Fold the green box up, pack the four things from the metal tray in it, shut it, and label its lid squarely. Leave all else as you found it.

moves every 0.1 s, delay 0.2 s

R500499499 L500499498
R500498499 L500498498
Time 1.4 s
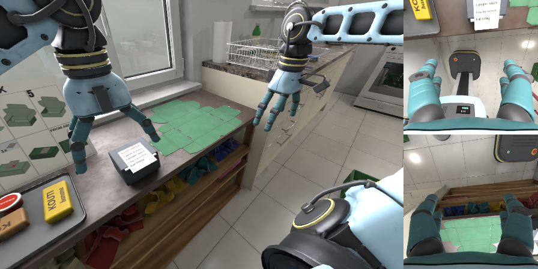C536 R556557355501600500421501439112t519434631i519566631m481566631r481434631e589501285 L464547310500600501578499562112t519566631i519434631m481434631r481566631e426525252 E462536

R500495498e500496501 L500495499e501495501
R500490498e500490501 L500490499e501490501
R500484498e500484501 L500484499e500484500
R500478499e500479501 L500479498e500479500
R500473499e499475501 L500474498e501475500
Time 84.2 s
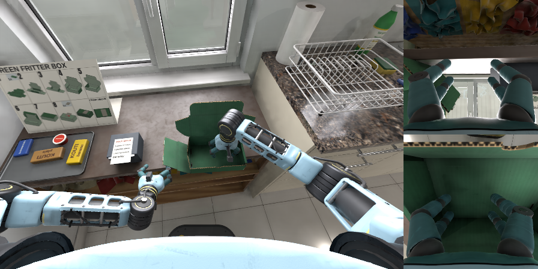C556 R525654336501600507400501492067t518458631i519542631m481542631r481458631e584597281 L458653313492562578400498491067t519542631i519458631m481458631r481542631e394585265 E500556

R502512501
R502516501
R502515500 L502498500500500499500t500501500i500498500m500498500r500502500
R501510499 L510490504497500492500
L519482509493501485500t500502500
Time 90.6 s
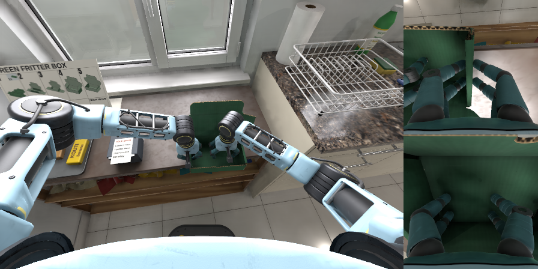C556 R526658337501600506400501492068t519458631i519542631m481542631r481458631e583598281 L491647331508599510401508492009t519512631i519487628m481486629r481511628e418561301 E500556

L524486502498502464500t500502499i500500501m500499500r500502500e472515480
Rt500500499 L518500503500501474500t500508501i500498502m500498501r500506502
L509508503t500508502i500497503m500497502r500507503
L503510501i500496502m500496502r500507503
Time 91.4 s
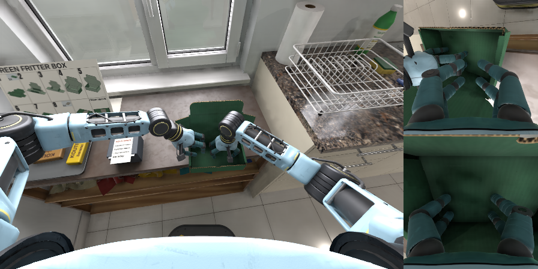C556 R526658337500600506400500492068t519458630i519542631m481542631r481458631e584598281 L499640331552585506415552494022t519520631i519481630m481481630r481518630e407566293 E500556

hold
Rt500500501i500504500 Lt500503501
Lr500502501
Lt500504502r500503501
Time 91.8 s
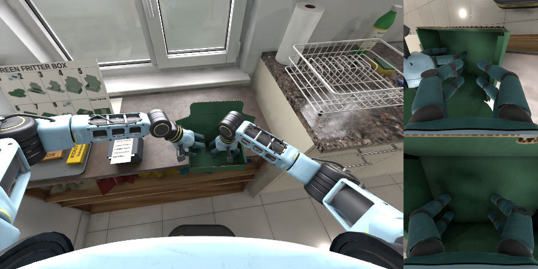C556 R526658337500600506400501492068t519458631i519542631m481542631r481458631e583598282 L499642332552585506415552494023t519518630i519479631m481479631r481519631e408567294 E500556

Lt500505502
L496496495502499504500r500504501
L489483488505498513500t500506502
L481475480509496522500t500506501i500499500r500503500
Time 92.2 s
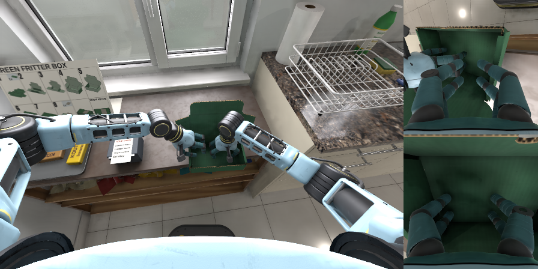C556 R526657337501600506400501492068t519458631i519542631m481542631r481458631e583598282 L499641331551586506414551494024t519519631i519479631m481479631r481520631e407566294 E500556

L476477475513494530500t500502500m500499500r500501500
L479492479513494530500t500499499r500499500
L488511488511495523500t500497499
L496526498506497514500e524507512
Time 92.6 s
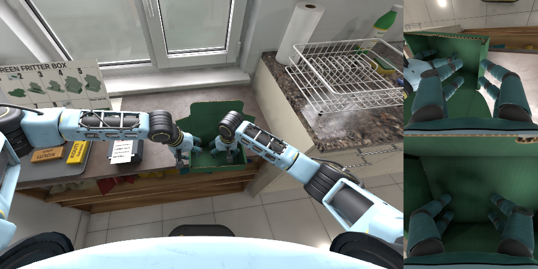C556 R526657337501600506400501492068t519458631i519542631m481542631r481458631e583598282 L491635324523595519403525494029t519524632i519478631m481479631r481522631e408559296 E500556

L502534503
Ri500503501 L503530504t500494500i500505500m500506500r500494500
Rt499499501 L502519502
Lt500495500i500505500m500506500r500494500
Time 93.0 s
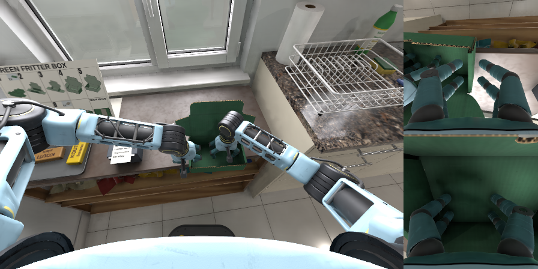C556 R526658337501600506400501492068t519458631i519542631m481542631r481458631e583598282 L490645324511596524401513492025t519521631i519479631m481479631r481521632e414563299 E500556

Lt500498499i500503499m500504499r500496499
Lt500494498i500509497m500509497r500490497
Rt500500501 Lt500499500i500502500m500501500r500499500
Ri500504501 Lt500497501i500503501m500504501r500496501
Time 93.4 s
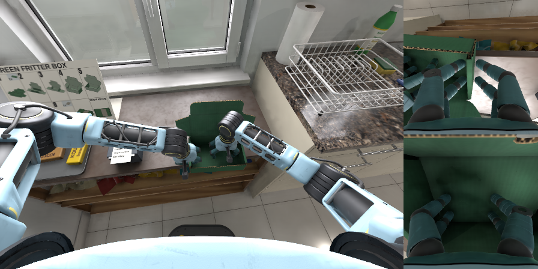C556 R526657337501600506400501493068t518458631i519542631m481542631r481458631e583598282 L491647324511596525401513492014t519515630i519485630m481486631r481514631e415564299 E500556

Lt500497501i500502502m500498501r500497501
Lt500496500i500504500m500499500r500495500
Li500505500r500499500
Rt500500499 Lt500497499i500505498m500507498r500495498
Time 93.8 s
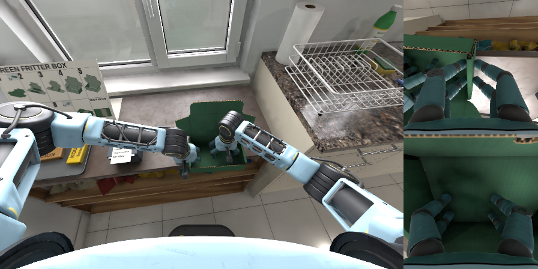C556 R526657337501600506400501493068t518458632i519542631m481542631r481458631e583598282 L490647324511596525401513492007t519511631i519488632m481485631r481510632e415564299 E500556

Lt500492496i500514494m500516494r500486494
Lt500486494i500521489m500523490r500478489
Lt500485493i500522488m500522489r500477487
hold
hold
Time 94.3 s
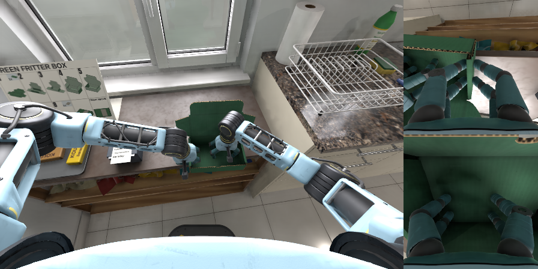C556 R526657337500600506400500493068t518458631i519542631m481542631r481458631e583598281 L490647324511596525401513492004t519510631i519490631m481488631r481509631e415564299 E500556

R500482499t500499501
R500456499i500503500
R499432500i500500499
R500428498t500501500i500498499 L498500499
R501447498 L486500504501499500500
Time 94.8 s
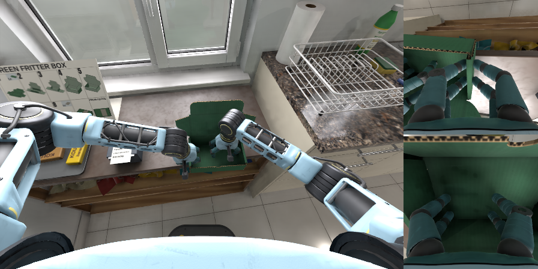C556 R525649336500600507400501493072t518457631i519545632m481542631r481458631e585596282 L490647324511596524401513492004t519510630i519490631m481488631r481508631e415563298 E500556

Ri500498500 L471500511500498500500
L460499516500497500500
L457499518500497500500
L456500518500497500500
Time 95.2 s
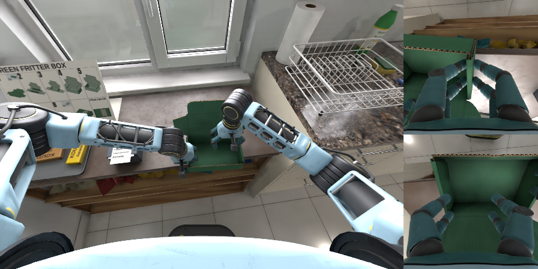C556 R526633336500600508400501493069t518458631i519543631m481542631r481458631e586593285 L484647326510596525401513491004t519510630i519490631m481488631r481508631e409562295 E500556

L457500518501497500500e476491484
L457500517501497500500e479490485
L459499516500497500500t500490495i500516492m500517492r500484492
L471499511t500497499i500506498m500506498r500494498
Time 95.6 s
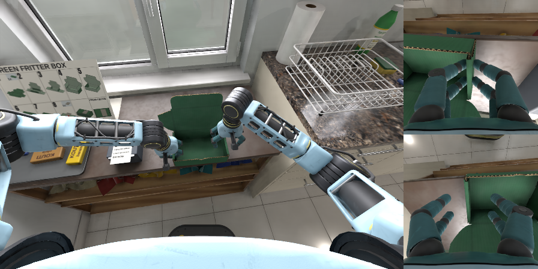C556 R526633336501600507400501493068t518458631i519542631m481542631r481458631e586593285 L470647333510596525402513487004t519510630i519490631m481488631r481508631e400559289 E500556

L485499506t500501500i500499500m500499500r500501500
Lt500503500i500497500m500497500r500503500
Lt500505500i500495500m500495500r500505500
Lt500508500i500492499m500493499r500510499
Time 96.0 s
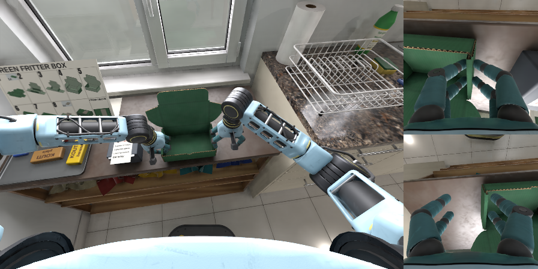C556 R526633336501600507400501493068t518458631i519542631m481542631r481458631e586593285 L461647336510596525402514485006t518511631i519489631m481487631r481509631e397557287 E500556

R500499499 Li500494500m500495500r500508500
Lt500504500m500498500
Lt500505500i500494500m500495500r500507500
Lt500511500i500489500m500489500r500512500
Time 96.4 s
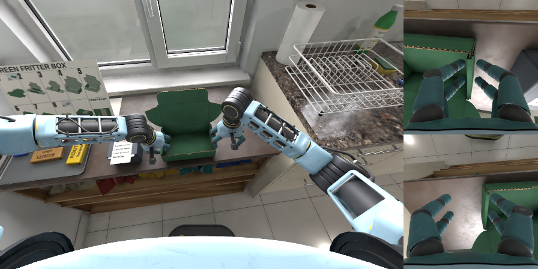C556 R526633336501600507400501493068t518458631i519542631m481542631r481458631e586593285 L460647336509596525402513485021t519519631i519481631m481481631r481518631e397557286 E500556

hold
hold
Lm500497500
hold
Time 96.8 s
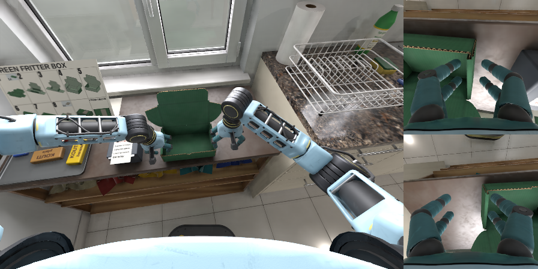C556 R526633336501600507400501493068t518458631i519542631m481542631r481458631e586593285 L460647336509596525402513485038t519528631i519473631m481473631r481527631e397557287 E500556

Li500499500
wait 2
R508487496 L500473499
R516476493e516490501 L496449498
R526469489e529481500 L480438492500499501500
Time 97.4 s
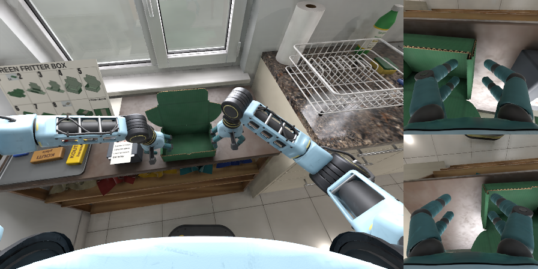C556 R526632336501600507400501493068t518458631i519542631m481542631r481458631e587593285 L460645336509596525402513485044t519530631i519470631m481470631r481530631e396557286 E500556

R532471486500499500500e537475498 L462446484500499502500
R536473485e540473494 L446457477499498503500
R538474485t500501500i500498500m500498500r500502500e540471491 L437465473498498503500m500499500
R539475486i500499500m500499500r500501500e537473487 L432468472498497503500
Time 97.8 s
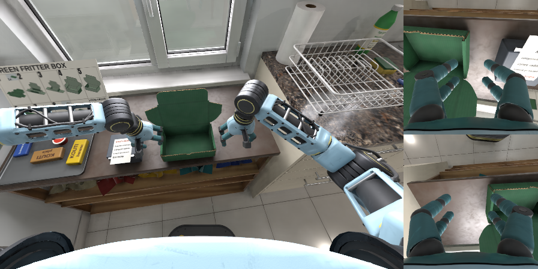C556 R536622332500600508400501492068t518458631i519542631m481542631r481458631e598585284 L449626332508596526402512484044t519530631i519470631m481470631r481530631e386549274 E500556

R540476487t500500499 L431470472498498503500t500506500i500494500m500494500r500506500
R541480488500499500500t500504500i500493500m500493500r500507500 L429474474498498504500m500494500
R542483489t500505500i500495500m500495500r500505500 L427480476498498504500i500494500
R544487490t500506500i500495500m500495500r500505500 L425486480498497504500t500514500i500485500m500485500r500515500
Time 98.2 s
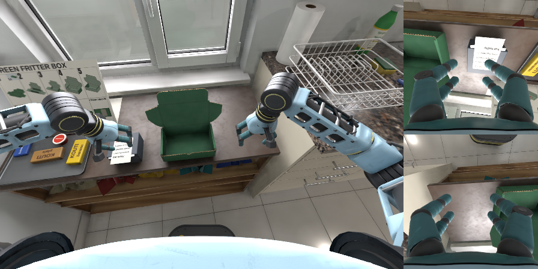C556 R549614328500600508400501491065t518459631i519540631m481540631r481460631e611577279 L426615323504597525402509482051t519534631i519467631m481466631r481534631e377548249 E500556

R546490492t500505500i500493500m500493500r500507500 L424490483498497504500t500505500i500494500m500494500r500506500
R547494495500499499500t500513498i500481497m500480497r500520497 L422494485499497505500t500515500i500485500m500485500r500515500e504508461
R547496497t500510500i500490500m500490500r500510500 L422497486499497505500t500505500i500494500m500494500r500505500e504508467
R547498497t500505500i500495500m500496500r500504500 L421499486499497505500t500516500i500484500m500484500r500516500e504506475
